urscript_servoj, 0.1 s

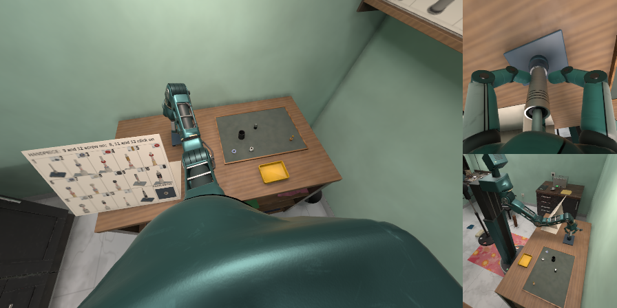R joints 2 48 70 21 -83 150, 667 23 902, 0 0 -100, -85 -53 0, 32, tips 0 -25 136, 21 12 136, -20 12 136. Torso joints 614. Base. Camera 98 -25 1493, 48 -19 -86, -36 -93 0
servoj([0.0285, 0.8333, 1.2166, 0.3703, -1.4491, 2.6206])
rq_move(200)
set_thumb([0.000, -0.025, 0.136])
set_index([0.021, 0.012, 0.136])
set_middle([-0.020, 0.012, 0.136])
set_torso([0.614])
set_base([0.000, 0.000, 0.0000])

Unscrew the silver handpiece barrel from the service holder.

servoj([-0.0069, 0.8069, 1.2700, 0.1876, -1.3999, 2.8846])
rq_move(217)
set_thumb([0.000, -0.019, 0.136])
set_index([0.017, 0.010, 0.136])
set_middle([-0.016, 0.010, 0.136])
set_base([0.000, 0.000, -0.0004])
